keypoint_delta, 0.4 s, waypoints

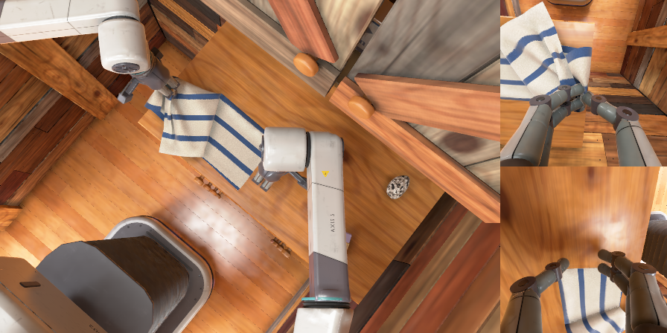R 54 947 122, 0 100 -1, -64 0 -77, 42, tips 0 -30 146, 12 29 147, -12 29 147. L -199 916 311, 7 99 8, -78 1 63, 0, tips 0 6 143, 12 -7 145, -12 -7 145. Camera 997, 0 99 13, 100 0 0

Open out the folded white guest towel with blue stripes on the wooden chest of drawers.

R438522530497500497503500504t500500500i500500500m500500500 L467549543482502485489502479t500498499i500503499m500502499
